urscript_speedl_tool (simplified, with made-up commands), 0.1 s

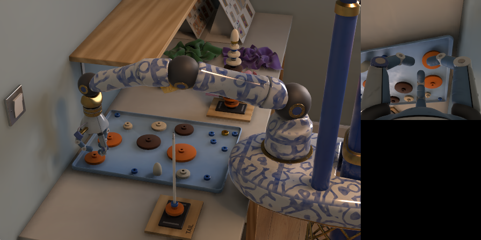R -284 1108 1562, 1 100 0, -57 1 82, 28, tips 0 -22 133, 19 11 133, -19 11 133. Base. Camera 1184, 0 54 84, 100 1 0

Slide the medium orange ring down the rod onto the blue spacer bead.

speedl(in_tool([-0.043, 0.151, 0.105, -0.01, 0.01, -0.13]), a=5)
rq_move(205)
set_thumb([0.000, 0.000, 0.000])
set_index([0.000, 0.000, 0.000])
set_middle([0.000, 0.000, 0.000])
set_base([0.000, 0.000, 0.00])
